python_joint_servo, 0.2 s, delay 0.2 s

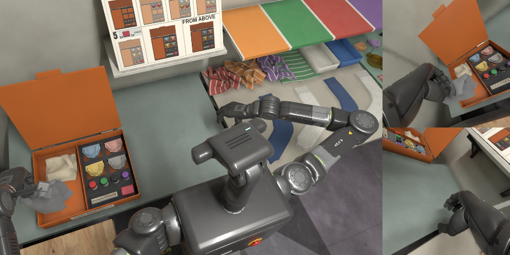R joints 106 78 -104 136 -103 45 -161, 373 -195 939, 8 8 -99, 71 70 11, 45, tips 15 17 125, 21 77 125, 4 77 125, -13 78 122, -28 79 109. L joints 64 131 -46 116 118 -61 -2, 262 518 1100, 0 0 -100, -100 -6 0, 0, tips 15 -42 121, 20 -57 124, 4 -54 124, -12 -52 122, -28 -54 109. Torso joints 251. Base. Camera -114 215 1901, 46 -23 -86, -34 -94 7
right.servo_j([1.842, 1.360, -1.811, 2.375, -1.800, 0.778, -2.814])
right.gripper.move(0.045)
right.move_thumb(0.015, 0.017, 0.125)
right.move_index(0.021, 0.077, 0.125)
right.move_middle(0.004, 0.077, 0.125)
right.move_ring(-0.013, 0.078, 0.122)
right.move_little(-0.028, 0.079, 0.109)
left.servo_j([1.112, 2.289, -0.804, 2.026, 2.058, -1.065, -0.039])
left.gripper.move(0.000)
left.move_thumb(0.015, -0.042, 0.121)
left.move_index(0.020, -0.057, 0.124)
left.move_middle(0.004, -0.054, 0.124)
left.move_ring(-0.012, -0.052, 0.122)
left.move_little(-0.028, -0.054, 0.109)
torso.move(0.251)
base.move(0.000, 0.000, 0.000)

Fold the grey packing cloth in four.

right.move_little(-0.027, 0.079, 0.109)
left.servo_j([1.162, 2.312, -0.933, 2.087, 2.014, -0.987, -0.055])
left.move_thumb(0.017, -0.052, 0.118)
left.move_index(0.021, -0.050, 0.122)
left.move_middle(0.004, -0.052, 0.123)
